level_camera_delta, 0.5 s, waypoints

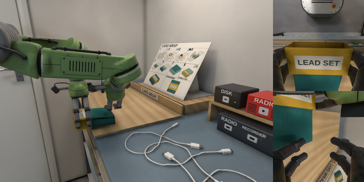R -119 205 650, -34 57 75, -23 -82 52, 52, tips 18 -34 146, 18 34 147, -18 33 147, -18 -33 147. L -223 266 599, 0 100 0, -39 0 92, 118, tips 19 68 147, 18 -66 147, -18 -66 147, -18 67 147. Base. Camera 308, -1 27 96, 100 3 0

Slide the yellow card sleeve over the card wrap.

R533538505510493505482t500507501i500494500m500494500r500506500 L508502504500500501485t500494502i500510502m500511502r500488502 B500500500
